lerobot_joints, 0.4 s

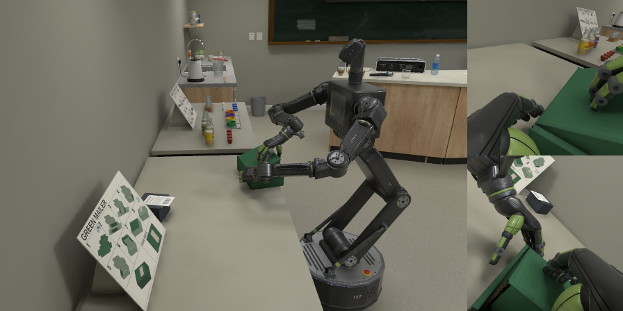R joints 65 15 -86 112 17 -89 81, 460 55 909, 22 5 -97, 96 19 23, 77, tips 15 1 124, 21 92 125, 4 93 126, -12 93 122, -27 92 108. L joints 51 32 -52 59 112 -64 -24, 543 118 856, -40 -58 -71, -78 62 -7, 96, tips 15 12 123, 21 -96 127, 4 -106 125, -12 -107 122, -28 -103 103. Torso joints 423. Base. Camera 909 1637 1610, -16 -91 -38, -98 17 -1
{"right_j1.pos": 64.8, "right_j2.pos": 15.2, "right_j3.pos": -85.5, "right_j4.pos": 112.1, "right_j5.pos": 16.9, "right_j6.pos": -88.9, "right_j7.pos": 80.8, "right_grip.pos": 80, "right_thumb_x.pos": 15.2, "right_thumb_y.pos": 0.7, "right_thumb_z.pos": 124.4, "right_index_x.pos": 21.2, "right_index_y.pos": 92.5, "right_index_z.pos": 125.4, "right_middle_x.pos": 3.9, "right_middle_y.pos": 93.2, "right_middle_z.pos": 125.6, "right_ring_x.pos": -12.5, "right_ring_y.pos": 92.7, "right_ring_z.pos": 121.6, "right_little_x.pos": -27.4, "right_little_y.pos": 92.3, "right_little_z.pos": 108.1, "left_j1.pos": 50.8, "left_j2.pos": 32.1, "left_j3.pos": -51.9, "left_j4.pos": 59.3, "left_j5.pos": 112.1, "left_j6.pos": -63.8, "left_j7.pos": -23.8, "left_grip.pos": 100, "left_thumb_x.pos": 15.4, "left_thumb_y.pos": 12.4, "left_thumb_z.pos": 123.0, "left_index_x.pos": 20.8, "left_index_y.pos": -96.1, "left_index_z.pos": 126.6, "left_middle_x.pos": 4.4, "left_middle_y.pos": -105.7, "left_middle_z.pos": 125.1, "left_ring_x.pos": -12.3, "left_ring_y.pos": -107.1, "left_ring_z.pos": 121.5, "left_little_x.pos": -27.5, "left_little_y.pos": -102.9, "left_little_z.pos": 103.0, "t1.pos": 422.9, "forward.pos": 0.0, "left.pos": 0.0, "turn_left.pos": 0.0}

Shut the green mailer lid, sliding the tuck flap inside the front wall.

{"right_j1.pos": 65.7, "right_j2.pos": 15.8, "right_j3.pos": -84.6, "right_j4.pos": 111.7, "right_j5.pos": 23.0, "right_j6.pos": -88.0, "right_j7.pos": 78.5, "right_grip.pos": 67, "right_thumb_x.pos": 14.4, "right_thumb_y.pos": 5.5, "right_thumb_z.pos": 124.8, "right_index_x.pos": 21.2, "right_index_y.pos": 89.0, "right_index_z.pos": 125.9, "right_middle_x.pos": 4.9, "right_middle_y.pos": 88.6, "right_middle_z.pos": 125.7, "right_ring_x.pos": -12.4, "right_ring_y.pos": 92.4, "right_ring_z.pos": 121.6, "right_little_x.pos": -27.8, "right_little_y.pos": 93.7, "right_little_z.pos": 107.6, "left_j1.pos": 50.8, "left_j2.pos": 32.1, "left_j3.pos": -52.0, "left_j4.pos": 59.4, "left_j5.pos": 112.0, "left_j6.pos": -64.0, "left_j7.pos": -23.7, "left_grip.pos": 100, "left_thumb_x.pos": 15.4, "left_thumb_y.pos": 12.5, "left_thumb_z.pos": 123.2, "left_index_x.pos": 20.8, "left_index_y.pos": -94.2, "left_index_z.pos": 126.7, "left_middle_x.pos": 4.4, "left_middle_y.pos": -105.9, "left_middle_z.pos": 125.1, "left_ring_x.pos": -12.2, "left_ring_y.pos": -107.3, "left_ring_z.pos": 121.3, "left_little_x.pos": -27.4, "left_little_y.pos": -103.9, "left_little_z.pos": 102.4, "t1.pos": 423.0, "forward.pos": 0.0, "left.pos": -0.1, "turn_left.pos": 0.0}
